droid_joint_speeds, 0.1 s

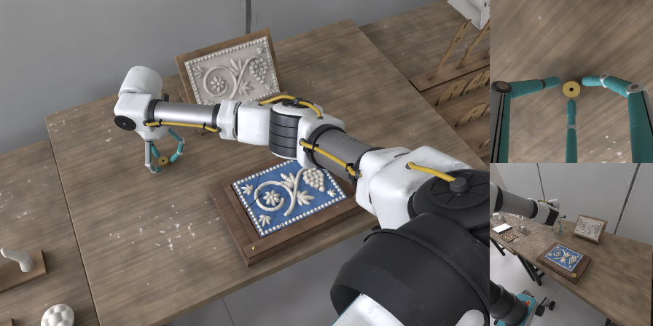R joints 55 19 -65 59 55 -82 -145, 678 -175 20, 0 0 -100, -100 -1 0, 39, tips 0 -26 199, 23 13 200, -22 13 200. Torso joints 513. Base. Camera 51 97 997, 40 -37 -84, -68 -73 0

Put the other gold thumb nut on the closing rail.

[0.00, 0.00, 0.00, 0.00, 0.00, 0.00, 0.00, 0.78, 0.000, 0.015, -0.006, -0.017, -0.010, 0.000, 0.017, -0.011, 0.000, 0.000, 0.000, 0.000, 0.00]
